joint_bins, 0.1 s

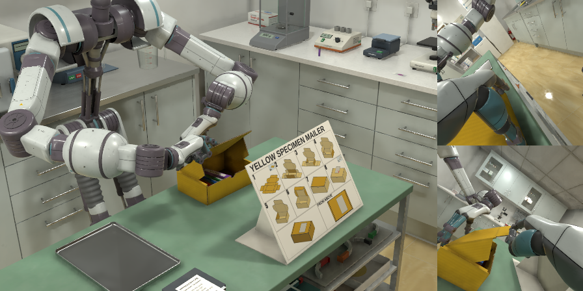R joints 74 46 -62 77 142 -64 -83, 743 -146 1048, 1 61 -79, 2 79 61, 0, tips 44 96 117, 40 137 150, 8 50 80. L joints 63 37 -59 112 78 -71 -40, 561 -8 947, 10 -2 -99, 14 99 0, 119, tips 22 13 152, 30 -129 154, 5 -129 155. Torso joints 530. Base. Camera 1962 -1328 1905, -63 65 -42, 72 69 -2

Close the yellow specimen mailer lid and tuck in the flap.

128 126 128 124 127 127 127 0 128 128 128 128 128 128 128 128 128 128 128 128 127 128 128 128 255 128 128 128 128 128 128 128 128 128 128 128 128 128
